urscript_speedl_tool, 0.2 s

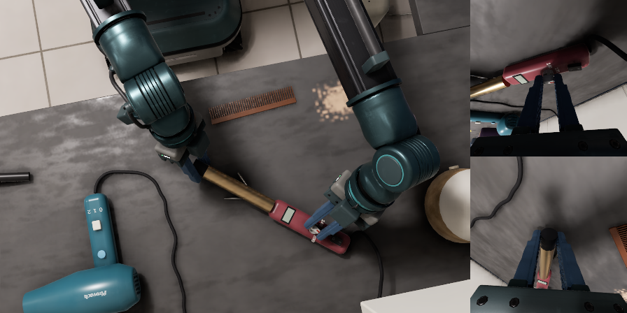R -57 878 71, 19 92 -34, 44 23 87, 24. L 144 862 -31, -35 85 -38, 73 -1 -68, 17. Camera 914, 1 99 10, 100 -1 0

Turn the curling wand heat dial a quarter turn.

speedl(in_tool([0.000, 0.000, 0.000, 0.00, 0.00, 0.00]), a=5) # right
rq_move(255) # right
speedl(in_tool([0.000, 0.001, 0.000, 0.34, -0.01, 0.57]), a=5) # left
rq_move(254) # left
